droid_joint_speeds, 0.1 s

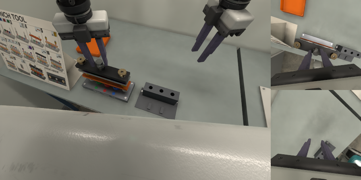R joints 126 37 -126 97 -63 75 123, 479 -210 197, 0 0 -100, -97 -24 0, 46. L joints 111 43 -103 112 -76 86 -101, 411 168 187, 0 0 -100, 20 -98 0, 38. Torso joints 408. Base. Head 5 62. Camera 134 6 508, 47 4 -88, 9 -100 0

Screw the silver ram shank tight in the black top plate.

[-0.01, -0.01, 0.00, -0.01, 0.00, 0.00, 0.00, 0.64, 0.05, -0.01, -0.08, -0.01, 0.03, -0.05, 2.04, 0.70, 0.002, 0.000, 0.000, 0.00, 0.00, 0.00]
